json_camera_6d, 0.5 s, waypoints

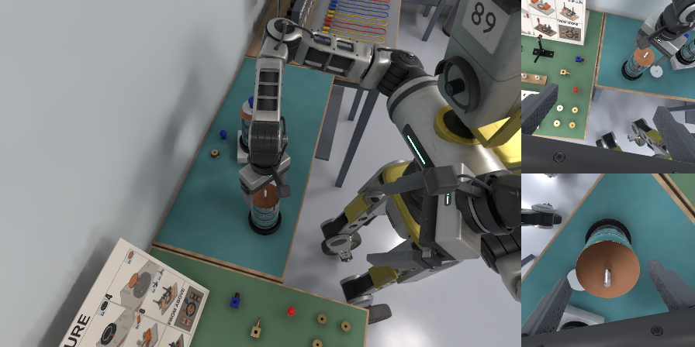R 11 44 800, 1 54 84, -78 53 -33, 88. L 184 72 478, -55 27 79, 35 -79 51, 110. Base. Camera 867, -1 -54 -84
{"right": {"position": [0.011, 0.044, 0.800], "rotation": [0.629, 0.651, -0.424, -0.777, 0.534, -0.333], "gripper": 0.088}, "left": {"position": [0.184, 0.072, 0.478], "rotation": [-0.759, -0.553, -0.344, 0.346, -0.790, 0.507], "gripper": 0.110}, "base": [0.000, 0.000, 0.000]}

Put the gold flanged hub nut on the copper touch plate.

{"right": {"position": [-0.021, -0.008, 0.783], "rotation": [0.603, 0.653, -0.458, -0.797, 0.509, -0.325], "gripper": 0.088}, "left": {"position": [0.184, 0.072, 0.478], "rotation": [-0.760, -0.552, -0.344, 0.344, -0.790, 0.508], "gripper": 0.110}, "base": [0.000, 0.000, 0.000]}
